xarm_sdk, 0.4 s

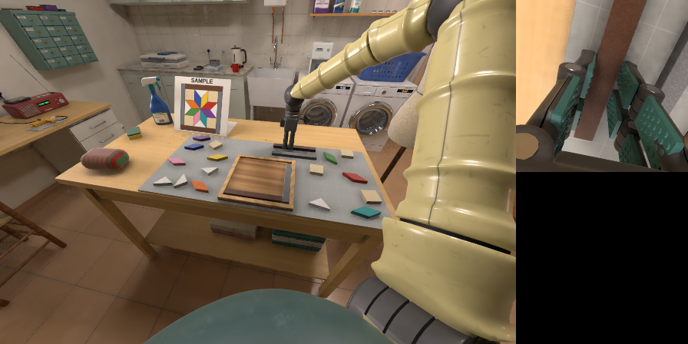R 758 -453 898, 0 0 -100, -84 55 0, 23. Base. Head -22 41. Camera 128 -33 1361, 70 -28 -66, -38 -93 0
arm.set_servo_cartesian([757.6, -452.9, 898.0, 179.9, 0.0, -123.1])
arm.set_gripper_position(173)
base.move(0.0, 0.0, 0.0)
head.move(-22.2, 41.3)

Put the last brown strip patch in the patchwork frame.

arm.set_servo_cartesian([753.1, -441.5, 932.3, 180.0, 0.0, -123.1])
arm.set_gripper_position(137)
base.move(0.2, 0.0, 0.0)
